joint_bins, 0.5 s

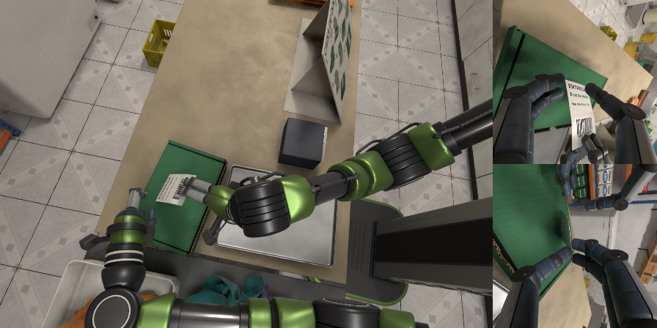R joints -35 39 77 -16 -101 40, 719 89 165, 85 -17 -49, 49 -6 87, 0, tips 0 -12 144, 12 3 145, -12 2 146. L joints 9 50 44 77 -79 95, 807 143 141, 25 -57 -79, 26 -74 62, 28, tips 0 23 146, 12 -22 147, -12 -22 147. Torso joints 553. Base. Camera 590 201 727, 3 -34 -94, -97 -24 5

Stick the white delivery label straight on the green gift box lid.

129 132 120 128 132 128 0 128 128 128 128 127 128 128 127 128 128 128 128 128 128 128 56 128 128 128 128 128 128 128 128 128 128 128 128 128
